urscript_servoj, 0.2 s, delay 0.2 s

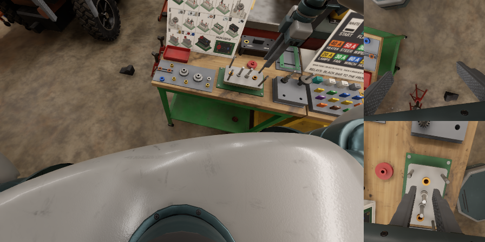R joints 91 77 -84 117 93 -96 -26, 477 -459 145, 0 0 -100, -92 40 0, 33. L joints 107 39 -89 84 -78 103 -133, 658 268 294, 0 0 -100, 0 100 0, 128. Torso joints 675. Head -10 69. Camera 111 -10 548, 35 -6 -93, -17 -98 0
servoj([1.5870, 1.3514, -1.4708, 2.0476, 1.6293, -1.6691, -0.4573]) # right
rq_move(189) # right
servoj([1.8738, 0.6824, -1.5485, 1.4748, -1.3548, 1.8031, -2.3207]) # left
rq_move(0) # left
set_torso([0.675])
set_head([-0.1756, 1.2012])

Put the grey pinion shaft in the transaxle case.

servoj([1.5593, 1.5147, -1.4426, 1.9245, 1.6138, -1.6778, -0.7434]) # right
servoj([1.8733, 0.6815, -1.5488, 1.4727, -1.3552, 1.8030, -2.3222]) # left
